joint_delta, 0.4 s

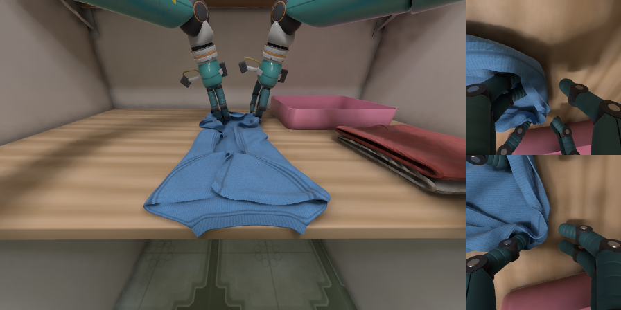R joints 104 35 -69 56 83 -71 42, 694 -53 835, 23 20 -95, 97 -1 23, 37, tips 0 -28 146, 12 26 146, -12 26 147. L joints 108 39 -80 61 -87 64 49, 682 49 835, 22 -24 -94, 97 10 21, 37, tips 0 28 145, 12 -26 147, -12 -26 147. Torso joints 397. Base. Head 2 28. Camera 189 3 951, 88 3 -47, 3 -100 0

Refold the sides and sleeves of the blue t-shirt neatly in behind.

R499510491531452542539501t500500500i500501500m500501500 L508510483517449466533501t500500500i500499500m500499500 E500500
